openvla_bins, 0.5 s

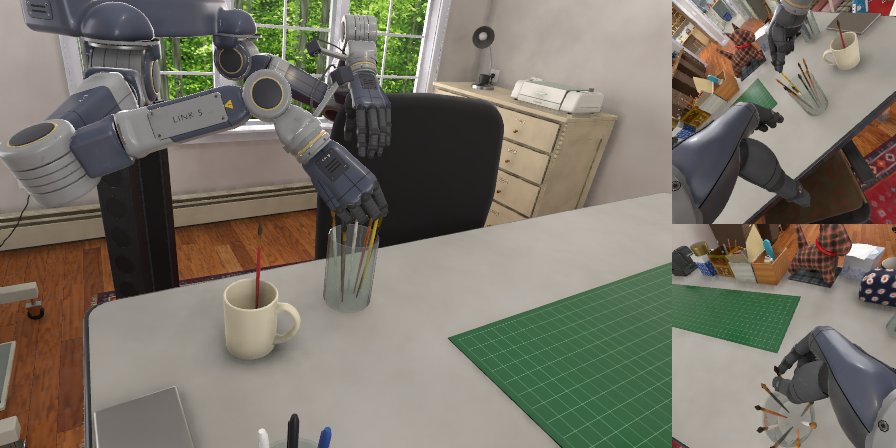R 66 -25 683, 46 50 74, 50 54 -68, 0, tips 15 37 124, 16 56 125, 6 44 70, -10 40 62, -22 40 56. L 42 -168 888, -11 90 42, -27 -43 86, 96, tips 15 12 123, 21 -106 124, 4 -106 125, -13 -107 122, -28 -104 102. Camera 478, 9 -89 -45

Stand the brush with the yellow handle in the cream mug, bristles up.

135 51 89 128 128 128 0 128 128 128 128 128 128 128 128 128 128 128 128 128 128 128 128 128 128 128 128 128 255 128 128 128 128 128 128 128 128 128 128 128 128 128 128 128
